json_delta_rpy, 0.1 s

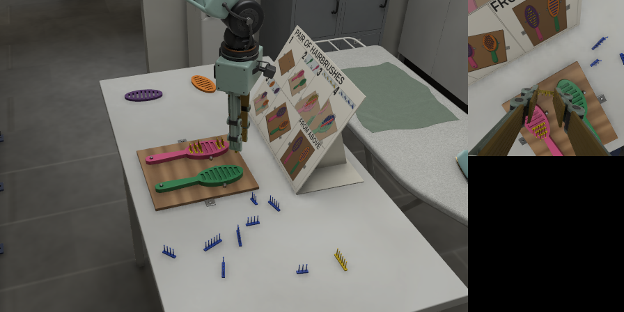R 965 46 974, 1 0 -100, -62 -79 0, 33. Base. Camera 577 -1039 1779, 26 76 -60, 95 -32 1

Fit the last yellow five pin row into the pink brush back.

{"arm": {"position": {"x": -4.3, "y": 6.7, "z": 0.2}, "rotation": {"roll": 0.0, "pitch": 0.0, "yaw": 4.3}, "grip": 0.00}}
